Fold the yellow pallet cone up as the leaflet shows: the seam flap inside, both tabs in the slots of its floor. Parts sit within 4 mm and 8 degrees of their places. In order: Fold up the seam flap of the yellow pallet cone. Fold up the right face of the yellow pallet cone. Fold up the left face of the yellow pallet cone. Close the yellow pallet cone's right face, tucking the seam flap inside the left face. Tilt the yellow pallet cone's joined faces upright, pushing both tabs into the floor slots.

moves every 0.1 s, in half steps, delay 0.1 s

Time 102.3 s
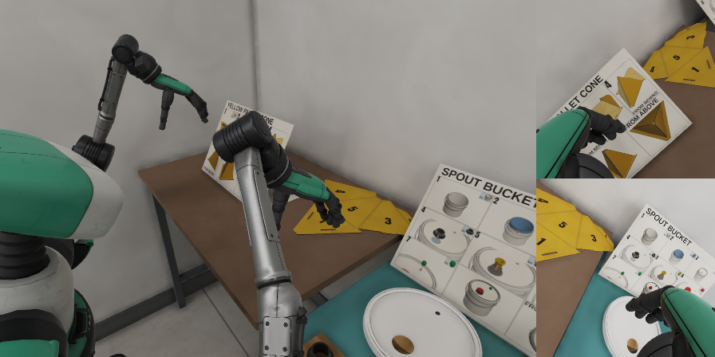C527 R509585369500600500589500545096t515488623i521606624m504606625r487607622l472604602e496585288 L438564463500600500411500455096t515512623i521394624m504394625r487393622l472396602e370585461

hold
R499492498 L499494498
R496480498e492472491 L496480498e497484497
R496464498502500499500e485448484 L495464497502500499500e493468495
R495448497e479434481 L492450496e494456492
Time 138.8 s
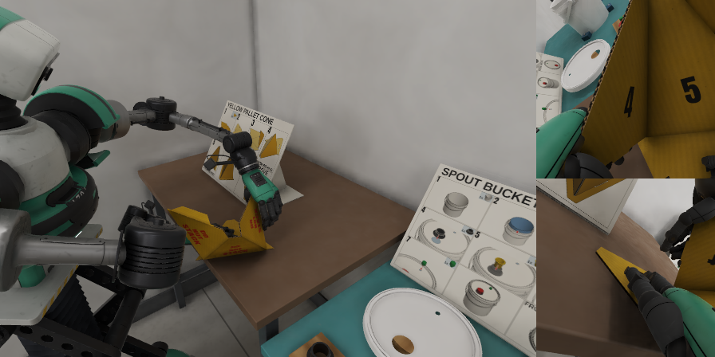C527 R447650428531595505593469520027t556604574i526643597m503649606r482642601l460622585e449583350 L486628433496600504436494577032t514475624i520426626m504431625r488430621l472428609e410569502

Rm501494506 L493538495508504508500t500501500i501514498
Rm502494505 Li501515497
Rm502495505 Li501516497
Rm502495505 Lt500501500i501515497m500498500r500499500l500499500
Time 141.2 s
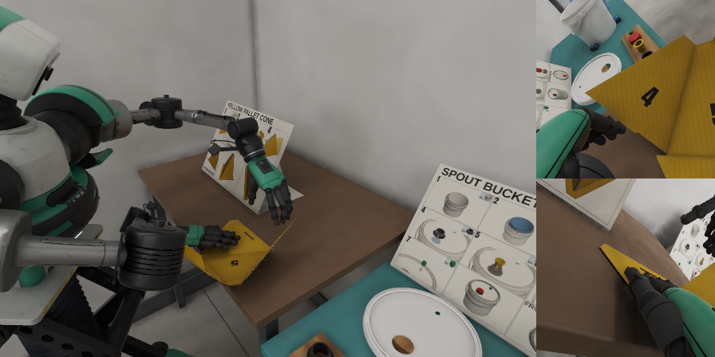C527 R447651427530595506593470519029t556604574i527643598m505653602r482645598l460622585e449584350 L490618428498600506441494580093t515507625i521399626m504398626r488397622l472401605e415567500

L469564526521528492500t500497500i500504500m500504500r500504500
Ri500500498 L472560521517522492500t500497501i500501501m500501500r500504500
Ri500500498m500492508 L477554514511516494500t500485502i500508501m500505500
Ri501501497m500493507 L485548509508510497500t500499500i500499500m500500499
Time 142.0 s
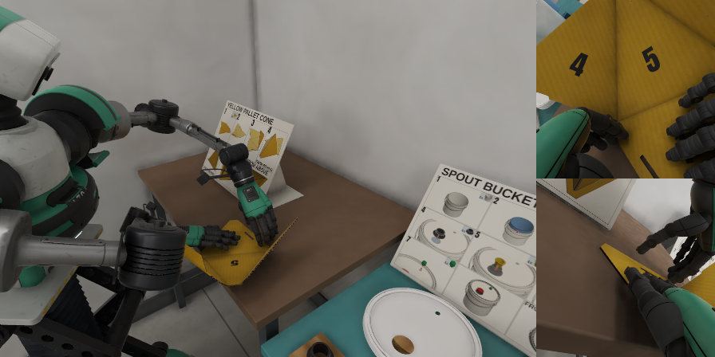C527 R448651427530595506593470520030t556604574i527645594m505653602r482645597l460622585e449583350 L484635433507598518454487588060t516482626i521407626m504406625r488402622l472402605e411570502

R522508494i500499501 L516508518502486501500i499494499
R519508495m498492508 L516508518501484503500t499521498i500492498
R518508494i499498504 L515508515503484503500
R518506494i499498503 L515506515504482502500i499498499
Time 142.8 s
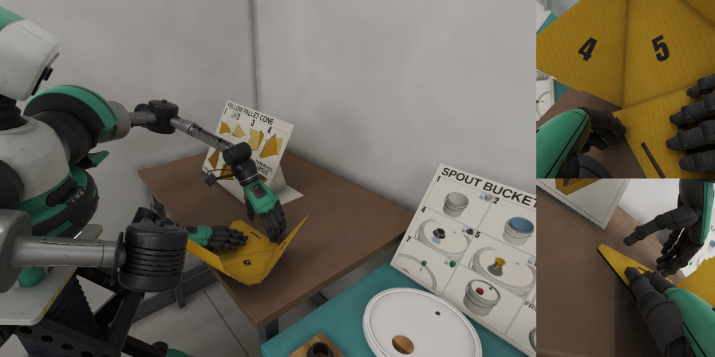C527 R454651426529595505593470521030t556604574i527644596m506654602r482645598l460622585e451581347 L489636439502598518436488576089t515504624i522397624m504403625r488402622l472402605e411571502

R520508493m495493508 L509504519504478502500i499508502
R521508492 L507504518502478501500i498509502
R520508493m496493507 L506504516502478501500i499506501e499492502
R518506494i500499501m497492508 L505500513502480501500i500501500
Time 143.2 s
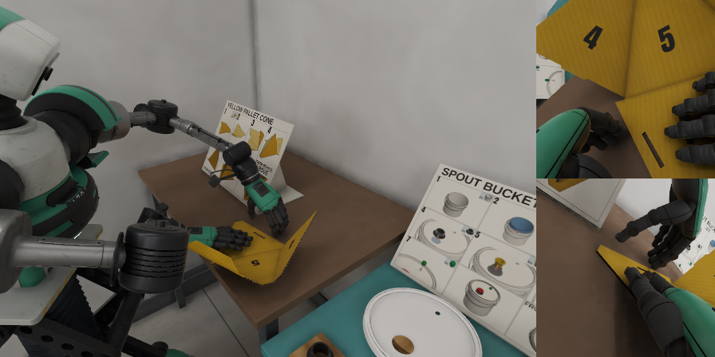C527 R458651425529595505593470520030t556604574i527644596m504654601r482645597l460622585e452580345 L490636442499598519425487565085t515504624i520404625m504403625r488402622l472402605e410570502

R516508494 L503500512502482501500
R515508491 L502500510499482502500i501499500
R515508491m498491508 L502500510500482500500i500499500
R515508491e503506484 L501500507502484501500i500499500
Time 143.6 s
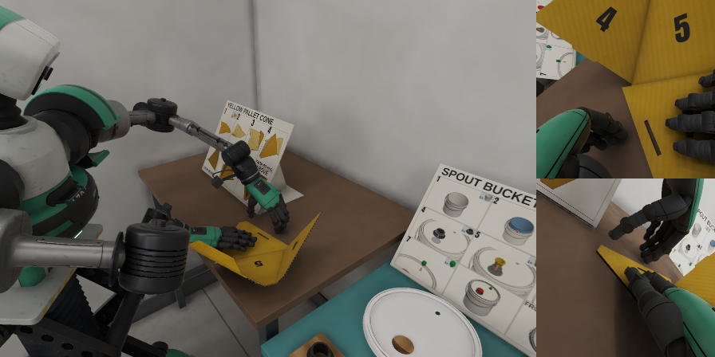C527 R460651425529595505593470520030t556604574i527644596m504654602r482645597l460622585e453580344 L490636444497598519418486556085t515504624i521404625m504403625r488402622l472402605e410569502

R514508493 L500500506502486501500
R512508492i499500501m498491509 L500500504500486500500
R512508492m498490509 L500500506500488500500
R509508493m498490509 L498502504500492500500
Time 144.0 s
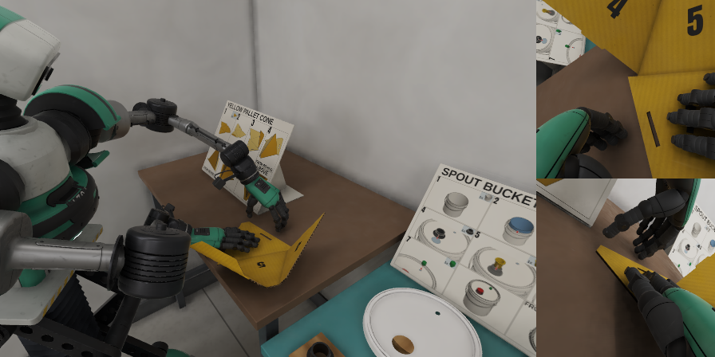C527 R462651424529595505593470520030t556604574i527644596m504653602r482645597l460622585e453580342 L490636445495598519413486547086t515504624i521403625m504403625r488402622l472402605e409570503

R505508493500502506500m498490510
Rm498492509
Ri500500499
Rm498491510
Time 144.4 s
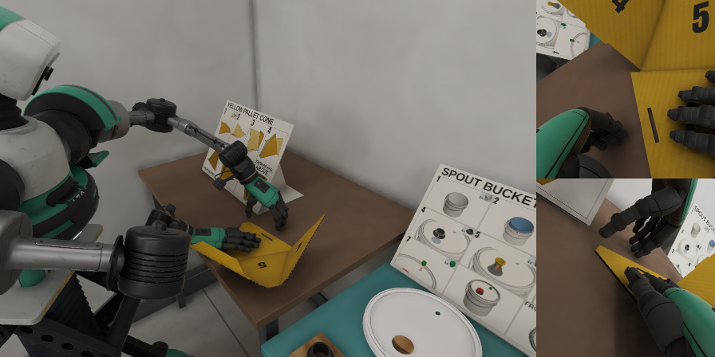C527 R462651424530595506593470520029t556604574i526644597m504653602r482645598l460622585e453580342 L490636446495598519412486545086t515504624i521403625m504403625r488402622l472402605e409570503

Rm498492509
Ri501501499m498492508 L501500498
Ri501501498 Li501499500
Ri501501498 L500500500
Ri501500498m498493508 L500500500
Ri501501497
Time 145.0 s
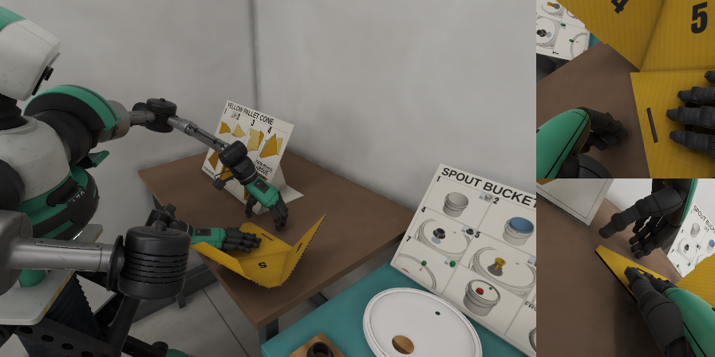C527 R462651424530595506593470520029t556604574i527643598m505653602r482645598l460622585e453580342 L490636445494598519412486545086t515504624i521402625m504403625r488402622l472402605e409570503

Ri501501497 Li499501500
Ri501501496m497492508 L501496498
Ri501502495m497491509 L503484488498506499500
Ri500503494m498491508 L506476476499512497500
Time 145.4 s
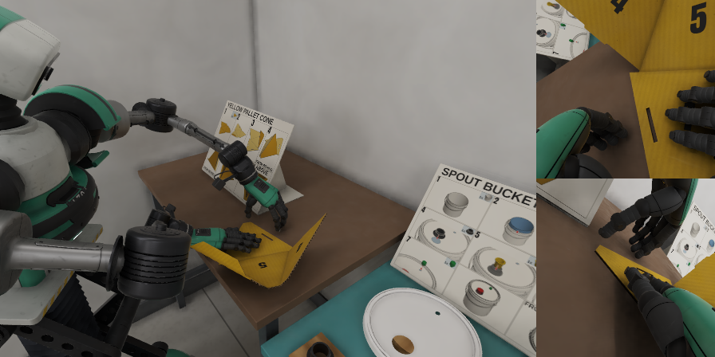C527 R462651424530595506593470520030t556604574i527644596m504653602r482645598l460622585e453580342 L490635444495598518412487546086t515504624i521403625m504403625r488402622l472402605e409569503

Ri499500500m498492507 L509484465498522495500
Ri499498504m498493507 L512496457495528491500
Ri500498504 L513504453493532491500
Ri500499502m498492508 L510508456493530491500
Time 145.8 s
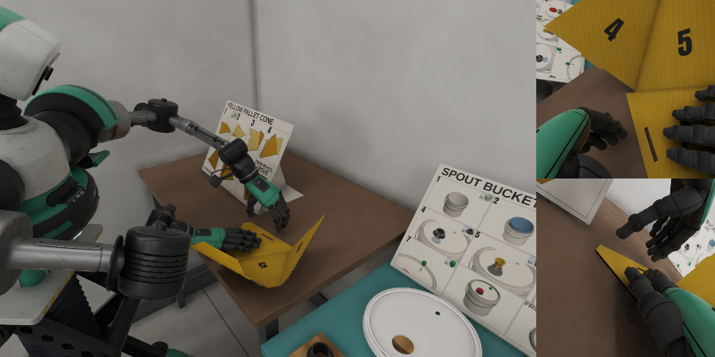C527 R462651424530595505593470520030t556604574i527644596m504654601r482645597l460622585e453580342 L492633437502599517420492559086t515504624i521403625m504403625r488402622l472402605e412571501

L506516466494524493500
L506524476496518494500
Ri500499501m498492509 L503528488497510497500
Rm498491509 L500526496
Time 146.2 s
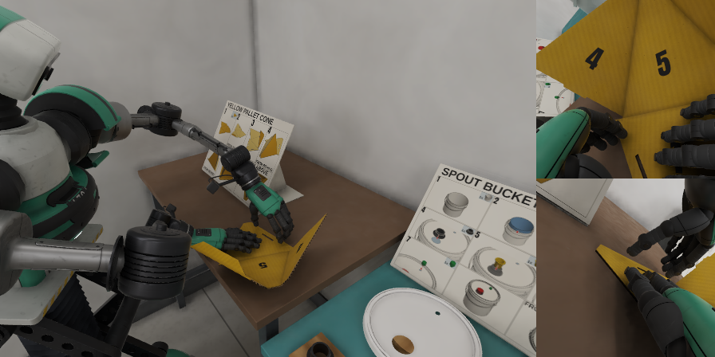C527 R463651424529595505593470520030t556604574i527644596m504654601r482645597l460622585e453580342 L494636431509599513430497572086t515504624i521403625m504403625r488402622l472402605e413573500

Rm498492509r501500500 L500516500
L499516502i501499500
Li502499500
R503508497i500499501m498491509
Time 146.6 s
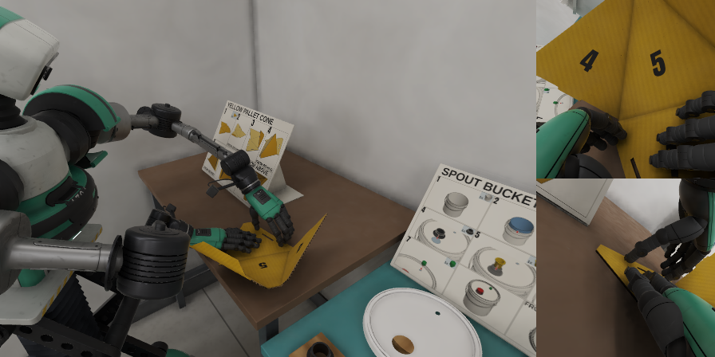C527 R462651424529595505593470520030t556604574i527644596m504654601r483645597l460622585e453580342 L494637430511599511431500572085t515504624i519404625m504403625r488402622l472402605e413573500

R503506497 Li503498500
R504496495499500508500 L499514502501500503500
R505486493500500511500i500499502r499500500e505498478 L499514502498498499500
R506490492i500500501e504504476 L498514504500490500500
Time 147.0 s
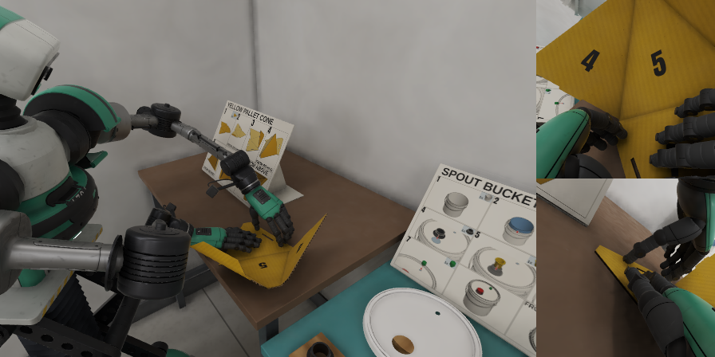C527 R463649423527596505594473521027t556604574i527643598m504650606r482645597l460622585e454579340 L494637430512599509430502572088t514505624i522402625m504403625r488402622l472402605e412573500

R503498488500500506500i500501500e500508478 L497512507500482500500i501499500
R503502488m499496504 L496514509500476500500t502498501
R503500488m498497503 L495514511501472503500t505499501i499501500
R502500486e507490490 L493514510499470502500i498501500
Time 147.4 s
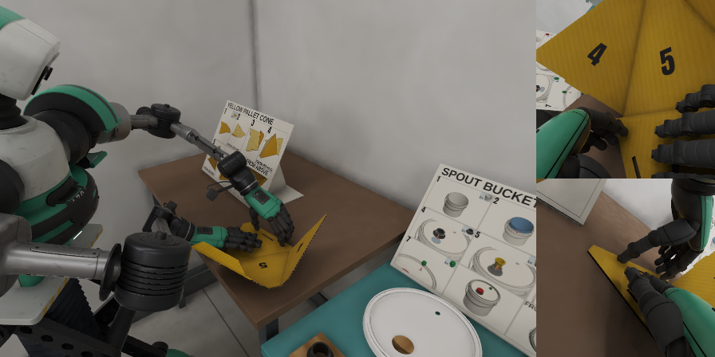C527 R463649421526597505594474521027t556604574i527643598m504650606r482645597l460622585e454580337 L493637431510599512419501559086t510503624i523400625m504403625r488402622l472402605e412574500

R503500484m498498502e508484491 L495514513500468500500t508500501i498503501
R503498484500500504500i500500499m499499501 L493512512500466500500i498503501
R502498486 L489514511500464500500t510502500i499503500
R502498486i500500499m499500500 L489514511498462499500t508502500i499502500e502506496
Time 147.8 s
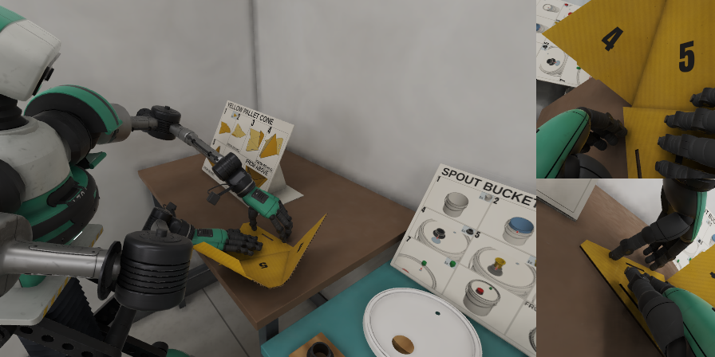C527 R463648418524597505594475522027t556604574i526641600m504650606r482645597l460622585e455577335 L493637433508599514409501542084t510502625i521402626m504403625r488402622l472402605e411576500

R504496486i500499500m499501499 L488514508498462499500t506497501i500503501m500502500
R504496484i500499500 L487514505498462499500t506501500i500499500m500499500
R503496484i500504495m500502497 L487514505498464499500t507501500m500499500
R502496486m501503497 L487512505499464497500t510503500m500499500
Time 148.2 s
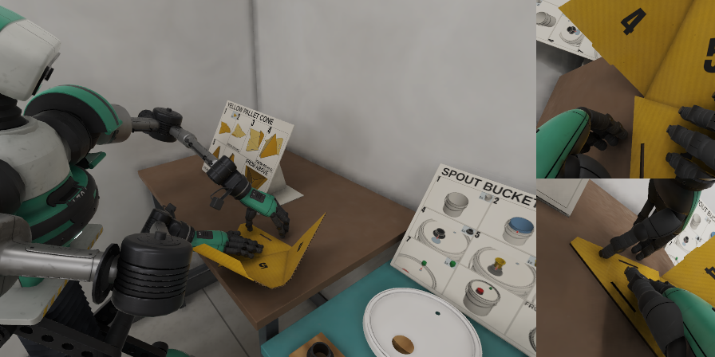C527 R464648415524597505595476521026t556604574i526638603m503651605r482645597l460622585e456576332 L491638434503599515402500518085t508503624i521403626m504403625r488402622l472402605e413577499

R501496487502498501500 L487512505499464497500t512502501
R502496486 L486510503499464497500t513502501
R502496486 L487510499499466497500t514500501
R503498488499500502500i500499500 L490510498499468497500t514499501
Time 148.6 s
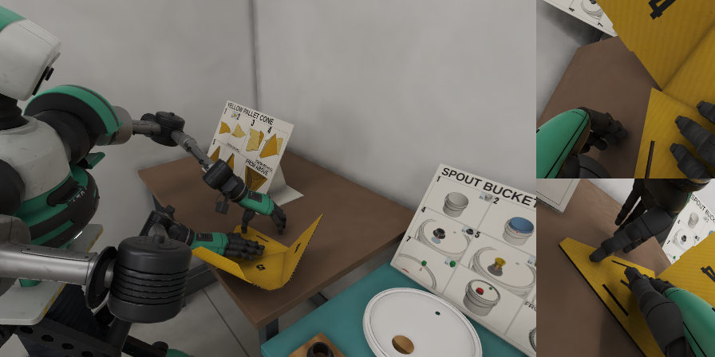C527 R464647412524597506594476522028t556604574i526641600m504654602r482645597l460622585e457575329 L488638435500599516400500495089t511506624i521402625m504403625r488402622l472402605e415580496

R504498491 L492510499499470497500t514497501
R504498491i501503496 L492510499501474498500
R503498493 L492510499502478496500t511495501
R502500494 L494510500502486496500t510494501
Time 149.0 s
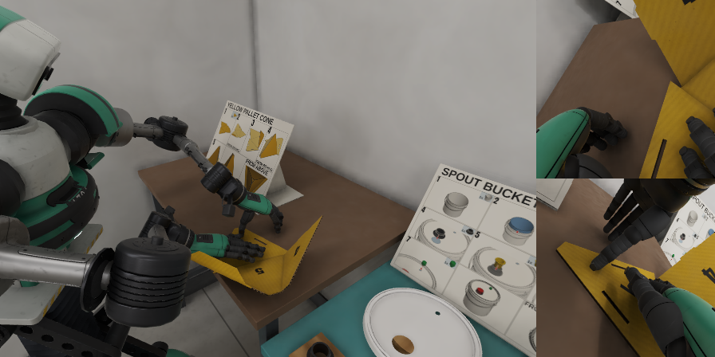C527 R465646410523597506595476522028t556604574i526640602m504654602r482645597l460622585e457574327 L487638435496599515403500477091t516508624i521402625m504403625r488402622l472402605e418583494

Lt509493501
L498512499t509493501
Lt509492501
Lt508491501
hold
Lt508490502
R504500500
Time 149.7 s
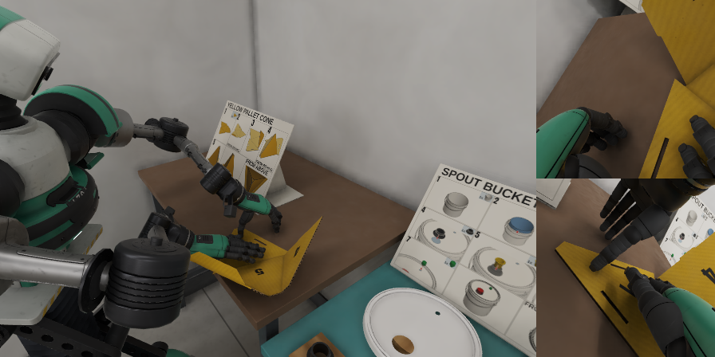C527 R465646410523597506595476522028t556604574i527640601m504654602r482645597l460622585e457574326 L487638435496599515403499476089t516506624i521402625m504403625r488402622l472402605e418583494

Lt508490502
Lt507489502
hold
R500502500 Lt506489502i500501500l500499500
R485502509 L502496501500498496500t501489501i500506500m500506500r500506500l500503502
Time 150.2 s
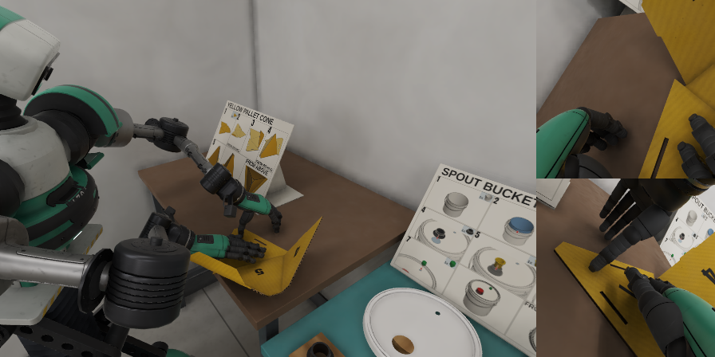C527 R465646410523597506595476522028t556604574i527641601m504654602r482645597l460622585e457574326 L486638435495599515403499476088t516506624i521402625m504403625r488402622l472401605e418583493

R465502522 L503470503499500497500t500485501i500512500m500512500r500511500l500508504
R450502531 L501444487499506493500t498488500i500512500m500512500r500512500l500510504
R448506530 L492430462499516487500t498491499i500512500m500512500r500512500l500510502e511482500
R458514521 L489434439500524480500t499491500i500512500m500512500r500512500l500511501e515488495
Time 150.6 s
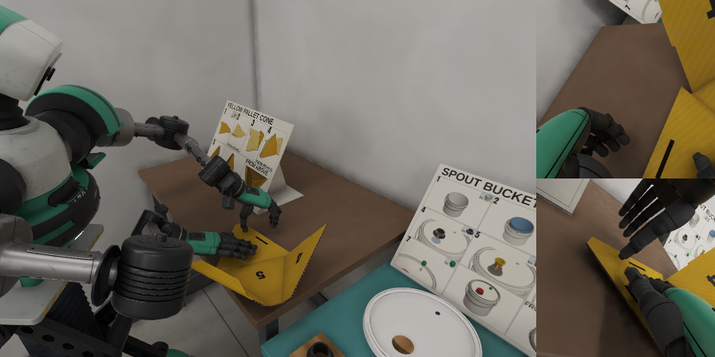C527 R455648415523597506595476522028t556604574i527641600m504654602r482645597l460622585e456577333 L486627430502599514402505483056t515489624i521418625m504418625r488417622l473414610e419581494

R476522511 L492444427500528478500t500490500i500506500m500506500r500510500l500510500e521498487
R489522506i500499500 L498462417498528480500t500497500i500505500m500505500r500505500l500503500e525510478
Ri500502497m500501499 L508478410495530481500t500498500i500503500m500503500r500502500l500503500e530516471
Ri501501498m501500500 L513492408495530481500t500498500m500502500r500501500e530520465
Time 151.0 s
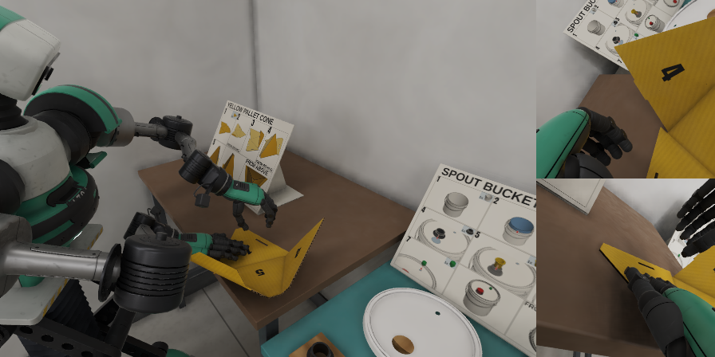C527 R453650416524597506594475521030t556604574i526643598m503655600r482645597l460622585e454580337 L487620415518598511402518501044t515483625i521424625m504424625r488424622l472420610e424582490

Ri501501498m501500500 L512500405494530482500t501486498i500508499m500504499e529524462
Ri502501498 L511498403492530483500t500498500i500501500m500501500e527522462
Ri502501498m501499501r501499501 L512500405492530483500i500499500e525520463
Ri502500498 L512506414492528483500e519520467
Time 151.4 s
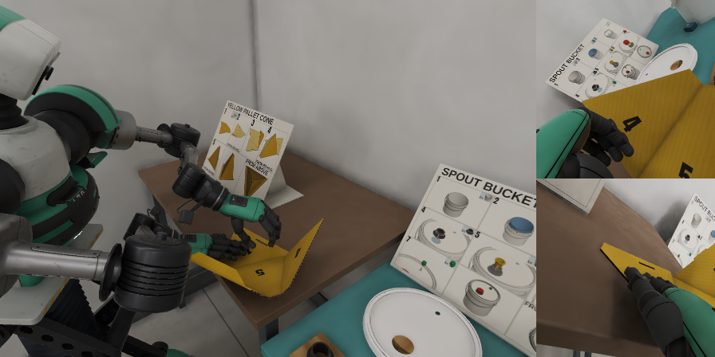C527 R453650416524597506594475521031t556604574i526644597m504656599r482646597l460622585e454580337 L491619392532595501408531523038t515479624i521427625m504426625r488425622l472422610e430586482

Ri502500498m501498502 L513520429493524486500m500499500e511520474
Ri502500497m501497503 L508540456495516491500
Rm501496504 L504554480495508496500
Rm501495505r500498502 L502556496
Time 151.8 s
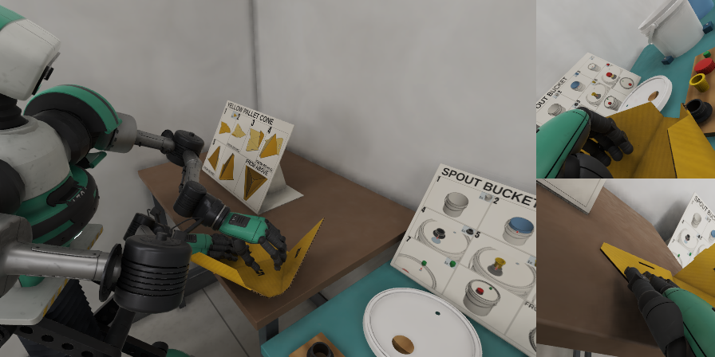C527 R453650416524597506594475521031t556604574i528644595m504655599r482646596l460622585e454580337 L493628384537593494412537531040t515481625i521426625m504425625r488425622l472422610e431591477

Ri501500497m501496505 L501548503
Ri499499502 L500540504500500500500
Rm501496505 L499534502
Ri499499504m501494506 L501522503
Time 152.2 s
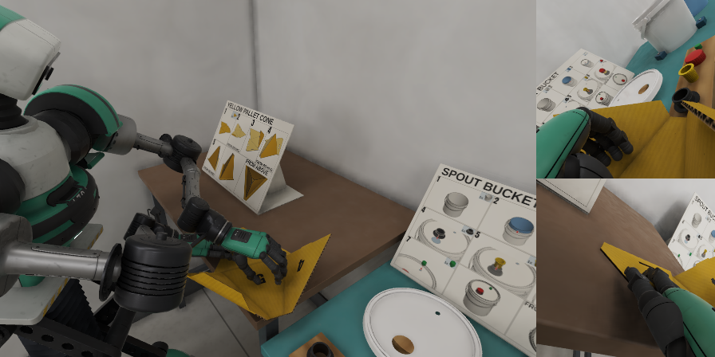C527 R453650416524597506594475521030t556604574i527643595m504655599r482645597l460622585e454580337 L493635384537593494412537531039t515480624i521426625m504425625r488425622l472422610e429594477

Ri499498503m501494507r501498503 L500512500
Ri499498503
Ri500499502 L504510502t500503500
Ri500499502m501494507 Lt501504500
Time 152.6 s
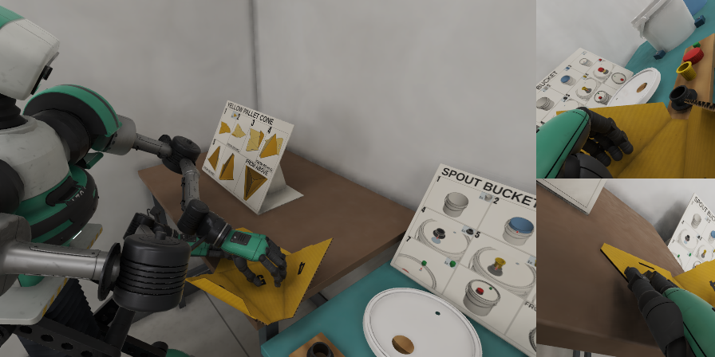C527 R453650416525597506594475521030t556604574i527643597m504654601r482645598l460622585e454580337 L492635384537593494412537531037t514478624i521426625m504425625r488425622l472422610e428594477

R504506500i500500501r501499501 L516508504500498500500t501505500
R510504502i500501500 L535506510500494500500t501505501e510494496
R513506501m502493507 L544508514500492500500
R513506501 L543508516501490498500t499503501
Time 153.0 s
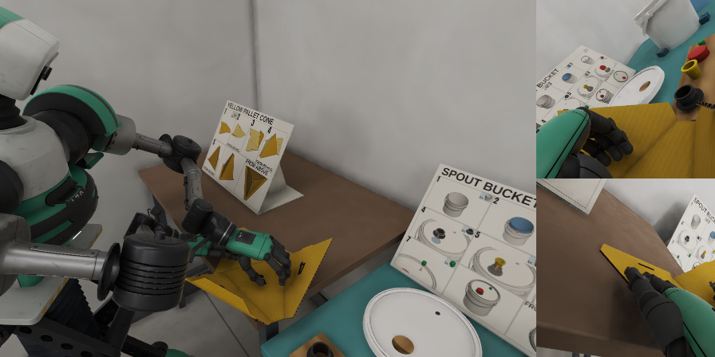C527 R454650417525597506594474521030t556604574i527643597m504654602r483644598l460622585e454580337 L497635385537593495411537528041t517481624i521426625m504425625r488425622l472422610e430593476

R511506500i499496504 L538510518501490498500
R509506499i500500499m501494506 L536512522501490498500
R511508500i500501498r500499500 L537512525500488500500t497502501
R511508500500498506500i500502496r499500499 L540512523500488500500t496502501
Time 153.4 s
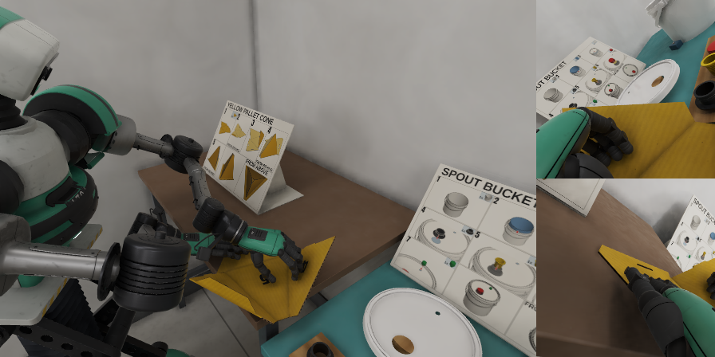C527 R455650417525596507594474522028t556604574i527642599m505653602r483644599l460622585e454579337 L503635388537593497410537522040t518481624i521426625m504426625r488425622l472422610e431593475

R513508501i500502496r499501499 L543510527501486498500t495502501
R513508501498498506500i500502496m500494506 L541510531503486499500
R513506501498498506500i500502496 L540510534503486499500t495503500e505494498
R511506500i500502496 L539510536501486498500t495504500
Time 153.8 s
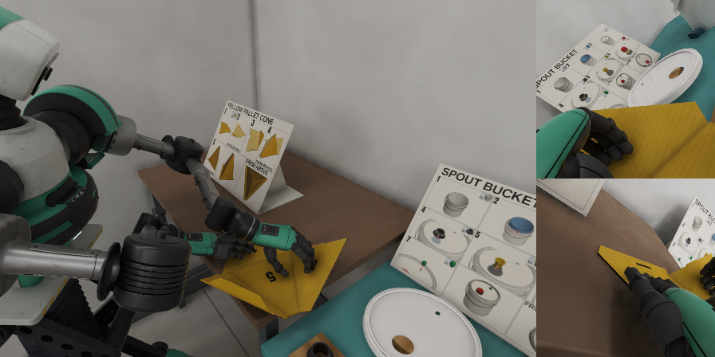C527 R457650417525596507594474523029t556604574i527643598m506653602r482645597l460622585e455579336 L511635394537593501408537514038t516479625i521426625m504426625r488425622l472422610e432593474

R511506500i500501496m499495506 L536510537501486498500
R511506500i500502495 L534510538500488500500t495505500
R513506501i500501497m498494507 L533510540502488501500
R512506503498498506500i500500501 L532510542502486501500
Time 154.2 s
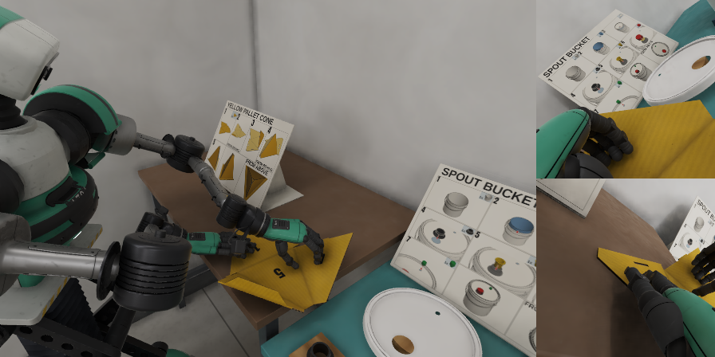C527 R459650418525597507594474523030t556604574i527644594m506654602r482645597l460622585e455578336 L517635400537593504407537506039t515480624i521426625m504426625r488425622l472422610e433592474

R512506503i500498504 L530510543503486499500t496505500
R513506501i500499502 L525510543501488498500t496505500
R511506500 L523510542500488500500
R510506502500500504500m498494507 L523510538502490501500t496505501
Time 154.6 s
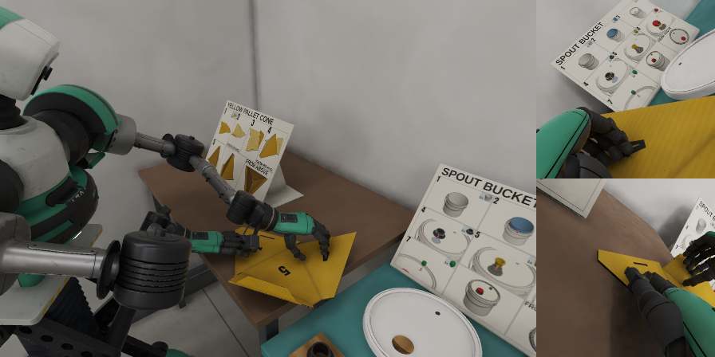C527 R461650418525597507593474524030t556604574i527643597m505654602r482645597l460622585e455577336 L522635408537593507407537497038t514479624i521426625m504426625r488425622l472422610e432592475

R510506502 L519506532502490501500t497507501m500499501e503492503
R511504500 L515508530502492501500t498507501
R509504499m500495505 L511510524500494500500
Rm500495505
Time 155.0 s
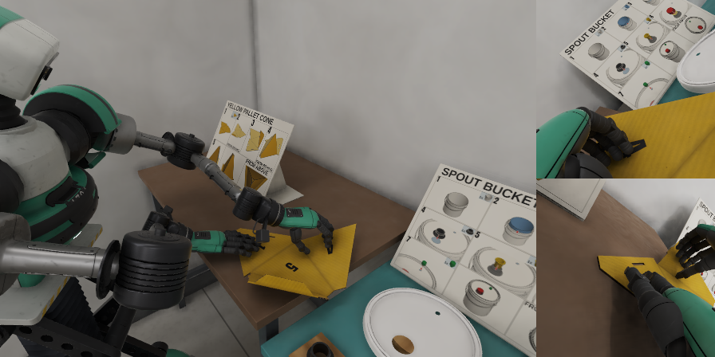C527 R462650419525597507593474525030t556604574i527644596m504653602r482645597l460622585e455577336 L525634413536593509407537493040t515480625i521426625m504425626r488425622l472422610e433590475

Lt497506500
Rm499493506
Lm500501499
R502504501 L503510514503498497500
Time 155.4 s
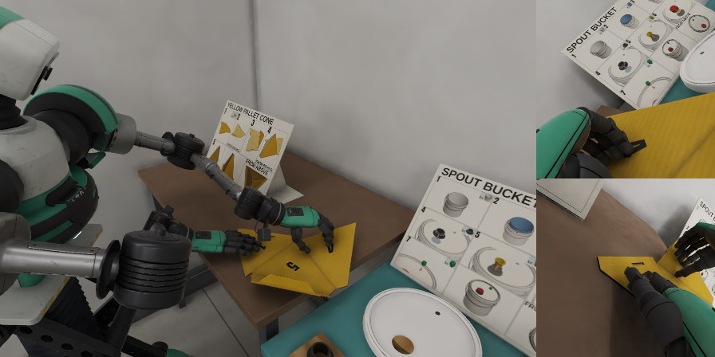C527 R462650419525597507593474525029t556604574i527644596m504653602r482645597l460622585e455577336 L525634413536593509407537492040t515481624i521426625m504425626r488425622l472422610e433590476

R501504503498498506500m500494507 L503510523507498494500
R498504504m500495506 L502510531510496491500
Rm500494507 L499510532511496489500
R499506502 L499510532511496489500t496505500
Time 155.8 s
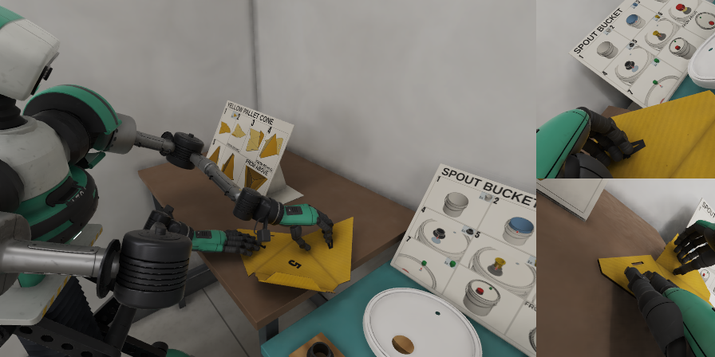C527 R462650419524597507593475526030t556604574i527644596m504654601r482645597l460622585e455577336 L525634417541590514410543492040t516481624i521426625m504426625r488425622l472422610e431591477

R501506503500498504500m500493508 L499508532510498491500
R499506502 L500508535
R499506502 L501508538
R499506502498498504500 L499508539
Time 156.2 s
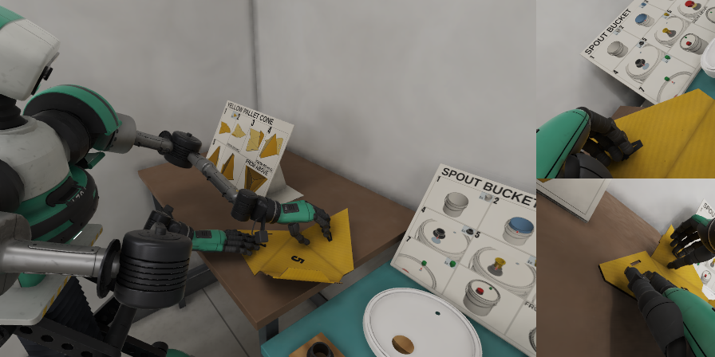C527 R462650420524597508593475526030t556604574i527644596m505654601r482645597l460622585e455577336 L525634423545588518412546494040t516481624i521426625m504426625r488425622l472422610e429590480

L497508538t495505500
R499506502 L496508535
R501506503 L497508533e486488522
R502506501500498504500m499492508 L497508533t497506501
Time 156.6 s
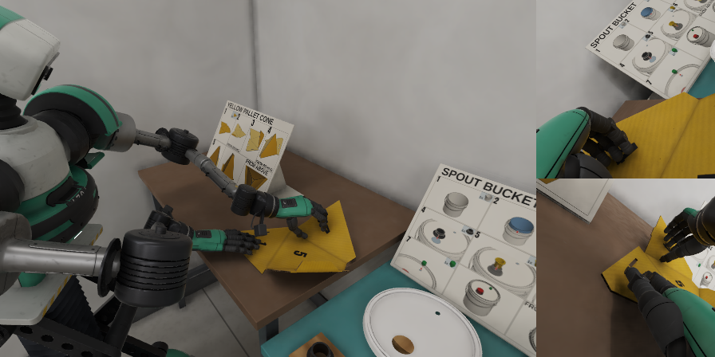C527 R462650421524597508593474527030t556604574i527644596m505654601r482645597l460622585e455577336 L524634429545588518412546494039t514480624i521426625m504426625r488425622l472422610e426589484

R502506501 L496508531
L496508524500500500500
Lt497507501
Rm498492509
